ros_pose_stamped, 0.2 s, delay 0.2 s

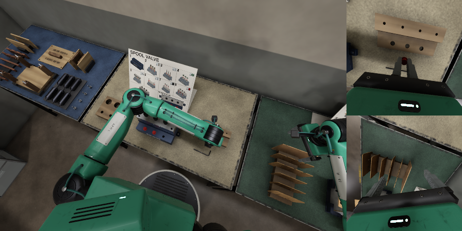R 501 -517 233, 0 0 -100, 92 39 0, 110. L 461 -173 71, 15 -2 -99, -9 -100 0, 15. Base. Camera 209 -113 942, 36 18 -92, 31 -95 -7
right_pose: {position: {x: 0.5014, y: -0.5173, z: 0.2326}, orientation: {x: -0.554, y: -0.833, z: 0.001, w: 0.001}}
right_gripper: {position: 0.1096}
left_pose: {position: {x: 0.4611, y: -0.1734, z: 0.0713}, orientation: {x: 0.996, y: -0.047, z: 0.077, w: 0.006}}
left_gripper: {position: 0.0146}
base: {forward: 0.0000, left: 0.0000, turn_left: 0.000}

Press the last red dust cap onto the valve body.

right_pose: {position: {x: 0.5014, y: -0.5176, z: 0.2325}, orientation: {x: -0.554, y: -0.832, z: 0.000, w: 0.000}}
right_gripper: {position: 0.1100}
left_pose: {position: {x: 0.4240, y: -0.0812, z: 0.0892}, orientation: {x: 0.996, y: -0.046, z: 0.074, w: 0.002}}
left_gripper: {position: 0.0000}
base: {forward: 0.0000, left: 0.0001, turn_left: 0.000}
